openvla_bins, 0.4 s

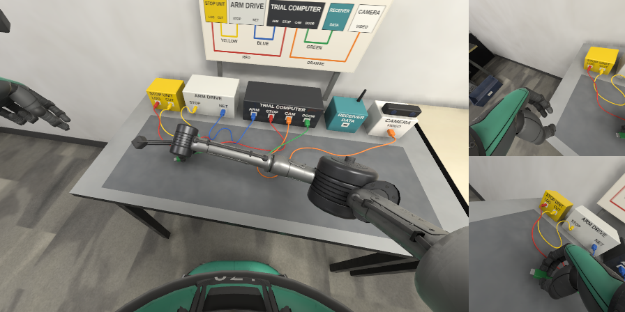R -176 0 615, -17 60 78, -15 -80 58, 9, tips 14 34 124, 25 59 125, 6 57 124, -9 40 59, -21 39 54. L -400 -78 415, 32 53 78, 69 43 -58, 20, tips 15 -29 124, 24 -64 126, 6 -64 125, -10 -40 66, -21 -39 60. Base. Head 0 49. Camera 526, 0 -59 -81

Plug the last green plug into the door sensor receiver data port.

188 106 103 128 167 178 0 127 128 129 128 128 129 128 128 128 128 129 127 128 129 126 128 128 128 128 128 128 54 128 128 128 128 128 128 128 128 128 128 128 128 128 128 128 128 128 128 128 128
